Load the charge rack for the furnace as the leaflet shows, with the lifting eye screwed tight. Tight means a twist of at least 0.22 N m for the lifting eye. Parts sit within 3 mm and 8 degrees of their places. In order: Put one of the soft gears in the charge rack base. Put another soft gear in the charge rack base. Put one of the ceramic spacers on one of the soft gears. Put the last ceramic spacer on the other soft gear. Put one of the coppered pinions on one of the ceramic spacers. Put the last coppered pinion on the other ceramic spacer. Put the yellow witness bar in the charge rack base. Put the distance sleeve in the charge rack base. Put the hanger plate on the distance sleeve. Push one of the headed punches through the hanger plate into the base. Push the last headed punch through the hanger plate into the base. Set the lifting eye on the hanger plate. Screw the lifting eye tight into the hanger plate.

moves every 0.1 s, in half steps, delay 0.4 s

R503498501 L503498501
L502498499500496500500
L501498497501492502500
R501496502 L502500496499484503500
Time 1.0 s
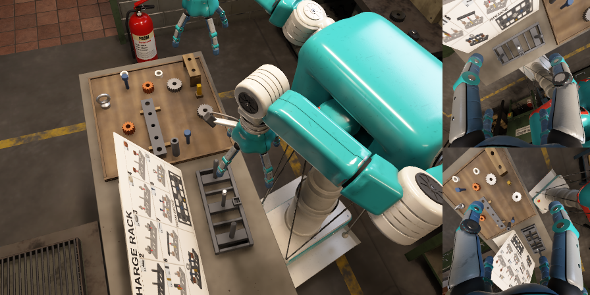C558 R493658431500600500553500415126t500427623i572500623m500572623r428500623e503638494 L521668346500600500447500585126t500573623i573500623m500427623r427500623e578628303

L501502495500476504500
L502502492500470504500
L500504488500466504500
L500506488501462506500
L502506487503462505500
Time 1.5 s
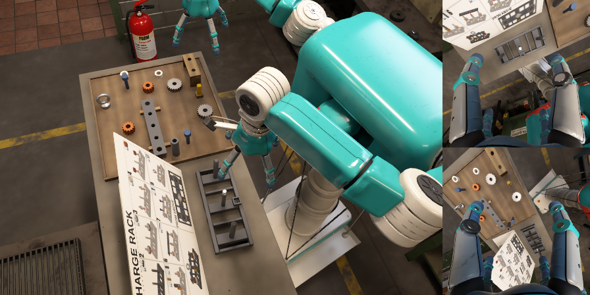C558 R493658431500600500553500415126t500427623i572500623m500572623r428500623e503638494 L521669345498600500438499578126t500573623i573500623m500427623r427500623e579627301

L502506487503462505500
L503504489503462505500
L501504490503462505500
L502504487503462505500
L502506487503462505500
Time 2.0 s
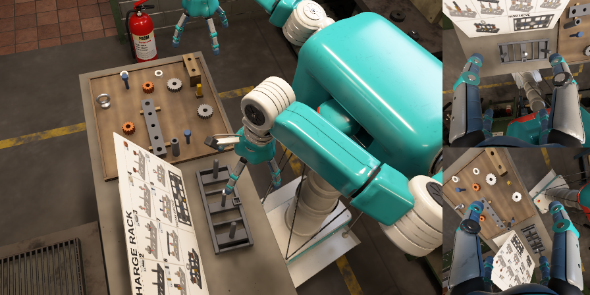C558 R493658431500600500553500415126t500427623i572500623m500572623r428500623e503638494 L521671342494600500415494553126t500573623i573500623m500427623r427500623e581627298

L503504489506462506500
L502506492506462506500
L501506490505462504500
L501506490505462504500
L501504490506462506500
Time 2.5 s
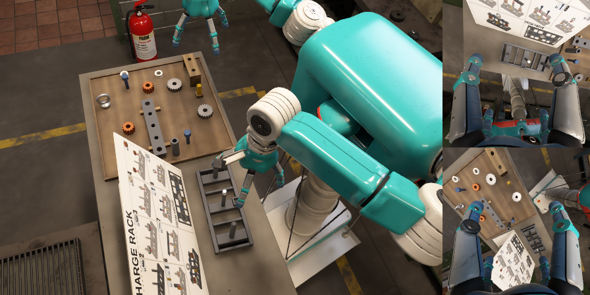C558 R493658431500600500553500415126t500427623i572500623m500572623r428500623e503638494 L521673339488599501403488520126t500573623i573500623m500427623r427500623e584626294

L502502487506462506500
L503504489507462505500
L503504489507462505500
L502504487507464505500e516492491
L502504487507464505500
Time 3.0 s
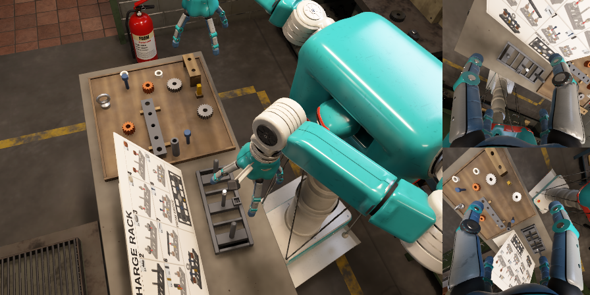C558 R493658431500600500553500415126t500427623i572500623m500572623r428500623e503638494 L521675336484599501402484487126t500573623i573500623m500427623r427500623e587626292

L500504488507462505500
L500508488509462504500
L502508487510464506500
L502508487510464506500
L503504489509462504500
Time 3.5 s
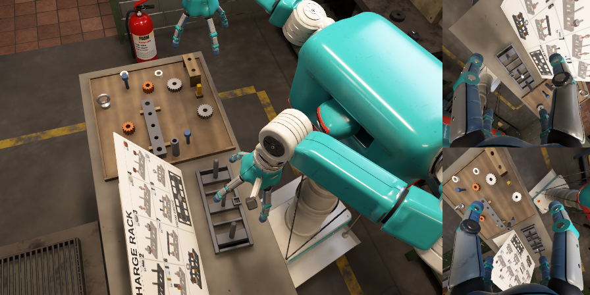C558 R493658431500600500553500415126t500427623i572500623m500572623r428500623e503638494 L521677333479598502413482453126t500573623i573500623m500427623r427500623e590624289

L501504490509462504500
L500504488510464506500
L502506487510464506500
L503506489512464505500
L501504490512464505500
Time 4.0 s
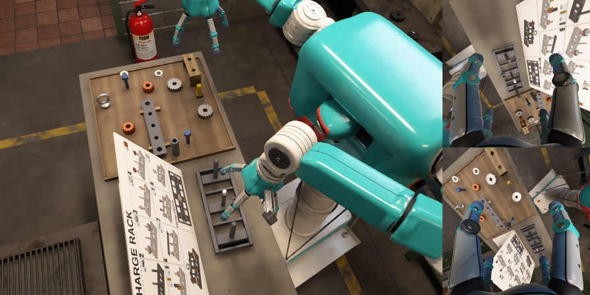C558 R493658431500600500553500415126t500427623i572500623m500572623r428500623e503638494 L521680329474596502439485423126t500573623i573500623m500427623r427500623e594624286

L500506488512464505500
L501506490512464505500
L503506489512464505500
L502506487512464505500e513494495
L502506487514464504500
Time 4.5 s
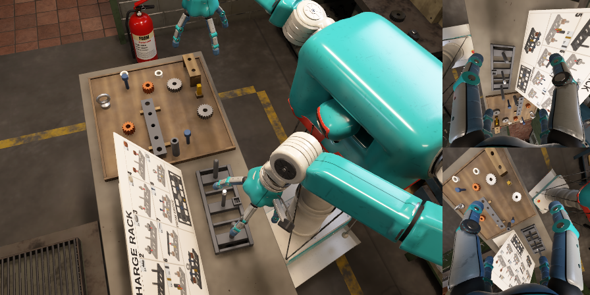C558 R493658431500600500553500415126t500427623i572500623m500572623r428500623e503638494 L520683326468595502468492405126t500573623i573500623m500427623r427500623e597624284

L503504489515464505500
L503504489515464505500
L503504489515464505500
L501506490514466504500
L501508490515466503500
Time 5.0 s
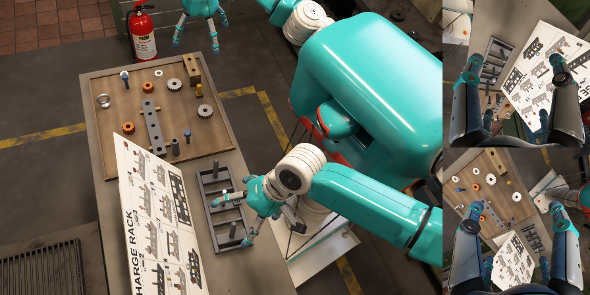C558 R493658431500600500553500415126t500427623i572500623m500572623r428500623e503638494 L520685322464593503502503400126t500573623i573500623m500427623r427500623e600624282

L500506488516466504500
L502504487516466504500
L502504487516464504500
L501504490515468505500
L502504492512474505500e509486504
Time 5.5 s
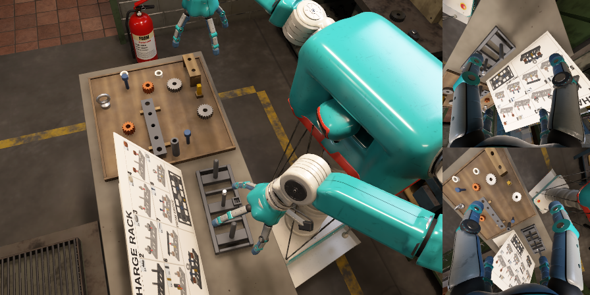C558 R493658431500600500553500415126t500427623i572500623m500572623r428500623e503638494 L520687320460592503530516406126t500573623i573500623m500427623r427500623e602624280

L502504496510482501500e508462521
L501498497507488500500e506444538
L501494497504492502500e505454536
L501494497501496502500
hold
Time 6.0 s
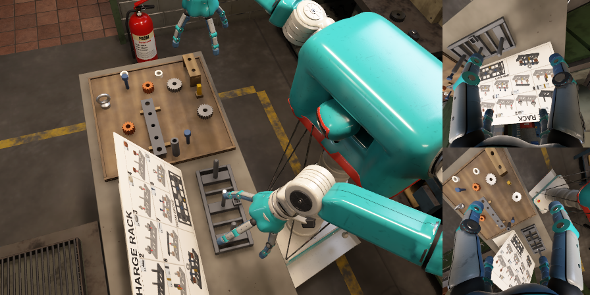C558 R493658431500600500553500415126t500427623i572500623m500572623r428500623e503638494 L520690316455589503554530422126t500573623i573500623m500427623r427500623e605624279

hold
hold
hold
L503496501
L503494501
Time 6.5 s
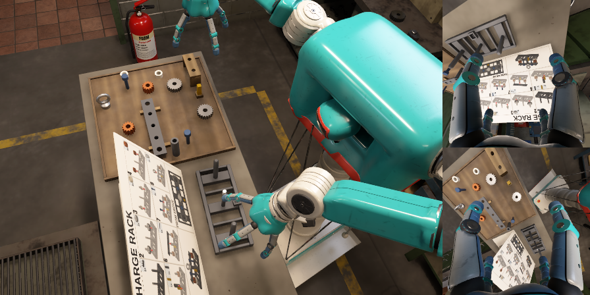C558 R493658431500600500553500415126t500427623i572500623m500572623r428500623e503638494 L520690316455589503558532425126t500573623i573500623m500427623r427500623e606615285

L504492502
hold
hold
hold
R501510502500498500500t500503500i498500500m500498500r502500500e507498508 L508500498500502500500
R502524503500494500500t500507502i490500503m500490503r510500503 L519502496499506498500
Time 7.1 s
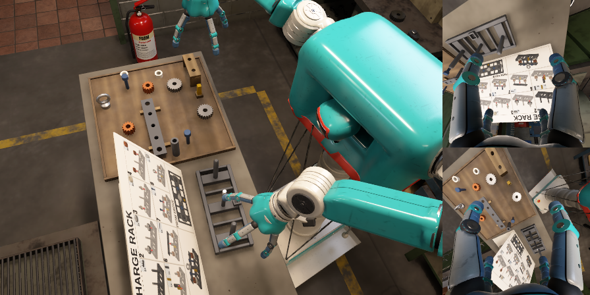C558 R493658431500600500553500415126t500427623i572500623m500572623r428500623e503638494 L521689316455589503558532425126t500573623i573500623m500427623r427500623e606615285

R504538507500490500500t500503500i497500500m500497500r503500500 L533506493499508498500
R505552509500488500500t500505501i492500502m500492502r508500502e516508528 L543510491499512498500
R505568509498486501500t500517503i474500503m500474503r526500503 L555514487498516497500
R503576510498484501500t500502499i499500498m500499498r501500498 L561516486500516496500
R503582510500482500500t500499498i504500497m500504497r496500497 L562518487501516497500
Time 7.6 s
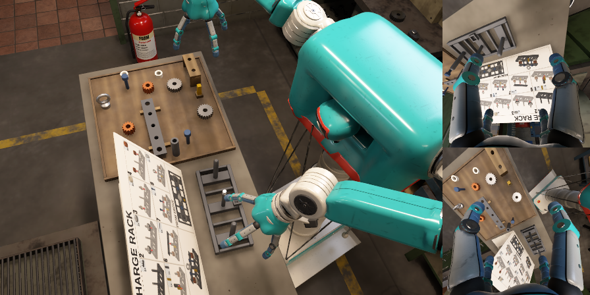C558 R493662432500600500555500417123t500432624i568500625m500568625r432500625e504639497 L523690316455589504556532423126t500573623i573500623m500427623r427500623e609616283

R504584507500482500500t500495497i508500496m500508496r492500496 L560518488499518498500
R504584507500482500500t500501499i501500498m500501498r499500498 L562518487498518497500
R503582510500482500500t500506499i497500499m500497499r503500499 L565518488498518497500
R504582511500482500500t500506500i495500500m500495500r505500500 L565516488501518497500e558516480
R503582510498482501500t500509500i490500501m500490501r510500501 L561512490501518497500
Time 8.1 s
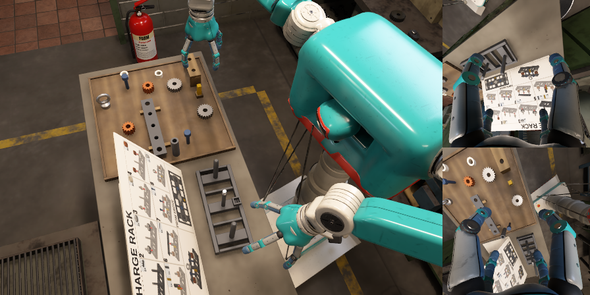C558 R494682434500600500567500426110t500437624i561500624m500561624r439500624e508643504 L538695312458590510545530416126t500573623i573500623m500427623r427500623e621619276

R502580511499482503500t500501500i497500500m500497500r503500500 L558512489499518498500
R500576512501482502500t500501500i495500500m500495500r505500500 L558516489499518498500
R502566508500486500500t500501500 L553516492500516500500
R503554505500488500500t500506500i496500500m500496500r504500500 L544514496502512499500
R503538505500492500500t500504500i495500500m500495500r505500500 L532510495501508497500
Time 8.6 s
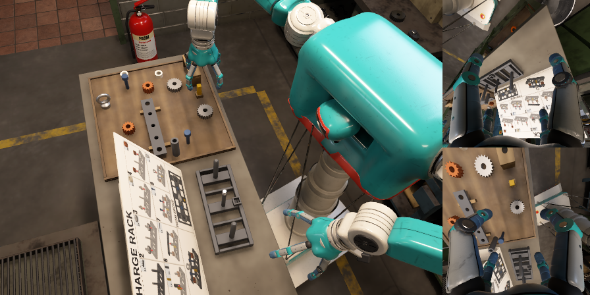C558 R495706436500600500579500438095t500446623i554500624m500554624r446500624e509648507 L554700309462591516531529409126t500573623i573500623m500427623r427500623e636624270

R502522503500494500500t500504500 L519506493499506498500
R501510502t500503500i498500500m500498500 L511502496
Rt500501500i498500500m500498500r502500500
Rt500506500i488500499m500488499r512500499
Rt500501500i499500500m500499500r500500499
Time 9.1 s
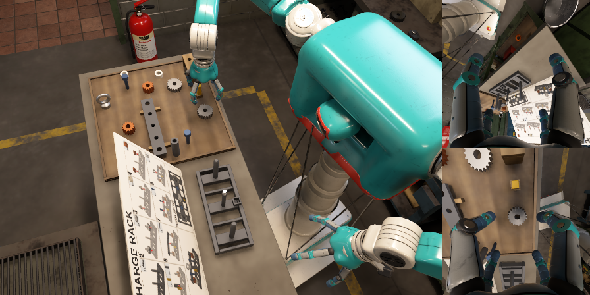C558 R495721438500600500585500448087t500449623i549500623m500549623r451500623e508652507 L566704307465592520520528406126t500573623i573500623m500427623r427500623e647630268

Ri502500500m500502500r498500500
hold
R503494501 L500496500
R503492501
Rr499500500 L500496500
